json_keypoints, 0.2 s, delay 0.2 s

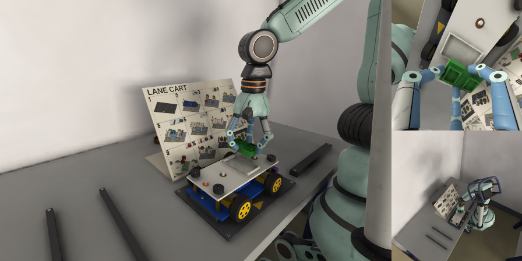R 189 204 125, 0 -1 -100, 100 -1 0, 52, tips 0 -35 147, 29 16 147, -29 16 148. Base. Camera -92 631 360, 71 -60 -37, -64 -76 0
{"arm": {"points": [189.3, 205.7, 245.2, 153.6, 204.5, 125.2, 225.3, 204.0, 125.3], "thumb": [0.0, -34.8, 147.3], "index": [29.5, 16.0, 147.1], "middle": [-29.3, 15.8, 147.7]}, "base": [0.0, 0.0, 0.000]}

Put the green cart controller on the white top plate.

{"arm": {"points": [169.2, 238.7, 233.9, 140.6, 238.6, 114.0, 197.4, 238.7, 113.9], "thumb": [0.0, -27.8, 145.5], "index": [15.1, 10.4, 142.4], "middle": [-14.4, 9.4, 142.8]}}
